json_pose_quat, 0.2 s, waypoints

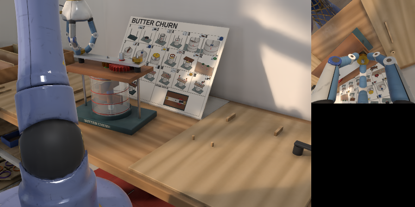R 434 377 213, 0 0 -100, 87 49 0, 23, tips 0 -20 147, 17 10 146, -17 9 146. Base. Camera -228 -477 475, 71 59 -39, 64 -77 -1
{"arm": {"position": [0.434, 0.377, 0.213], "rotation": [0.000, -0.505, -0.863, 0.001], "gripper": 0.023, "thumb": [0.000, -0.020, 0.147], "index": [0.017, 0.010, 0.146], "middle": [-0.017, 0.009, 0.146]}, "base": [0.000, 0.000, 0.000]}

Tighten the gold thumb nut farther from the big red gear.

{"arm": {"position": [0.433, 0.377, 0.213], "rotation": [0.000, -0.534, -0.846, 0.001], "gripper": 0.008, "thumb": [0.000, -0.005, 0.140], "index": [0.003, -0.002, 0.139], "middle": [-0.005, -0.002, 0.138]}}
